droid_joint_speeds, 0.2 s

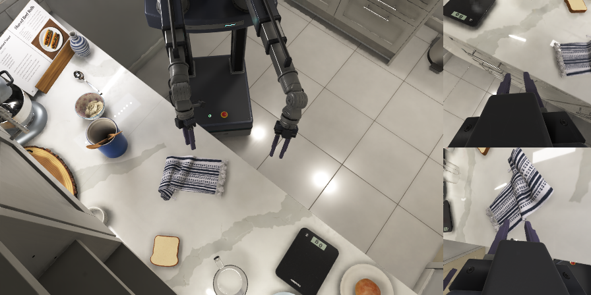R joints -3 53 56 0 -57 62, 689 -138 110, 55 3 -84, -72 -50 -49, 33. L joints 9 76 114 25 -59 -28, 768 201 124, 57 -27 -78, -25 -96 15, 28. Torso joints 730. Camera 1161 -50 1343, -34 3 -94, 9 100 0

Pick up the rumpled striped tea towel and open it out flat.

[-0.14, 0.023, 0.023, -0.37, -0.05, -0.36, 0.54, -0.02, 0.003, 0.003, 0.05, 0.05, -0.06, 0.65, 0.003]
